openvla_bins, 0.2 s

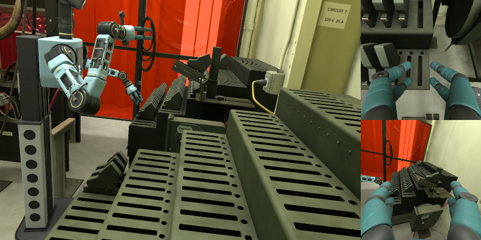R -202 -398 1298, 39 -17 90, 92 -2 -40, 112, tips 19 -66 131, 19 66 131, -19 66 131, -19 -66 131. L -306 -138 2046, 51 82 24, -5 31 -95, 35, tips 18 26 131, 19 -26 131, -19 -26 131, -19 26 131. Base. Camera 742, 11 -95 -31

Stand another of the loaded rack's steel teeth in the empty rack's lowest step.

128 128 128 128 128 128 255 128 128 128 128 128 128 128 128 128 128 128 128 128 128 128 128 128 128 80 128 128 128 128 128 128 128 128 128 128 128 128 135 158 128
